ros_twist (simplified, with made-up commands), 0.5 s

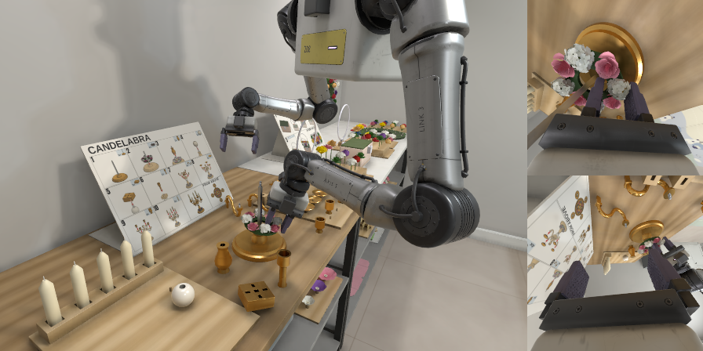R 222 -255 201, 28 49 -82, -86 50 0, 94. L 199 37 70, 32 -13 -94, -86 37 -35, 34. Base. Camera 484 715 473, -32 -88 -34, -94 33 2

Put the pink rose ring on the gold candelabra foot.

right_twist: {linear: {x: 0.000, y: 0.000, z: 0.000}, angular: {x: 0.00, y: 0.00, z: 0.00}}
right_gripper: {position: 0.094}
left_twist: {linear: {x: 0.006, y: 0.001, z: -0.015}, angular: {x: 0.00, y: 0.00, z: 0.00}}
left_gripper: {position: 0.028}
cmd_vel: {linear: {x: 0.000, y: 0.000}, angular: {z: 0.000}}
